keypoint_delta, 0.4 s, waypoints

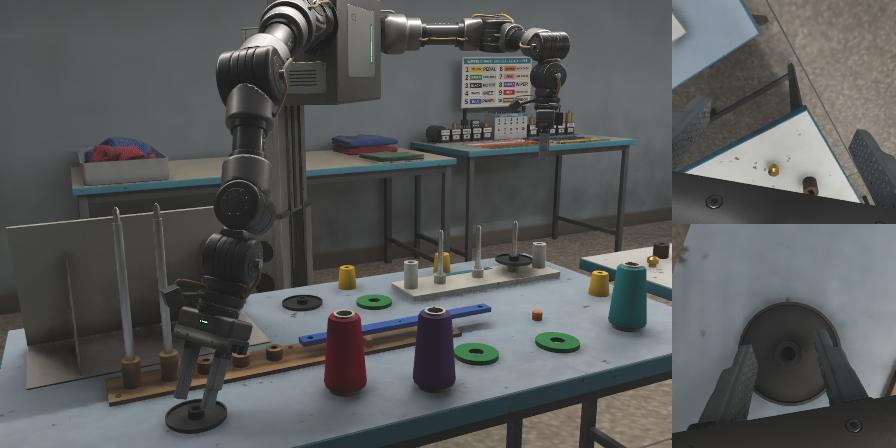R -216 447 858, -26 89 -37, -83 0 56, 45. L 570 212 1763, 0 100 0, 35 0 94, 110. Camera 485, 0 22 98, 100 2 0

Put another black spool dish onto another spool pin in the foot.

R501516501499501501499500501 L500500500500500500500500500
